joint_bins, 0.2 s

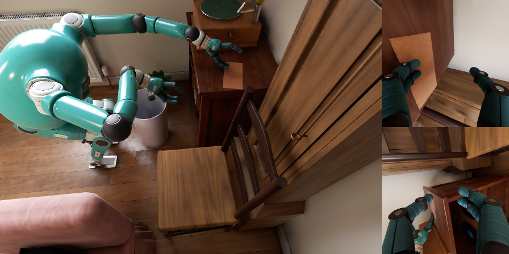R joints 121 66 -80 132 31 -98 -76, 609 -149 762, 86 -15 -49, -48 10 -87, 48, tips 0 -33 145, 12 33 147, -12 32 147. L joints 121 38 -64 49 -128 35 30, 902 42 800, 85 -31 -43, 39 -17 90, 97, tips 0 57 146, 12 -57 147, -12 -57 147. Torso joints 194. Camera 601 -813 1502, 6 55 -84, 100 -10 0

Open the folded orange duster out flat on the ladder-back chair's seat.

128 128 128 128 128 128 128 97 128 128 128 128 128 128 128 128 128 129 126 128 124 130 127 125 202 128 128 128 128 128 128 128 128 128 128
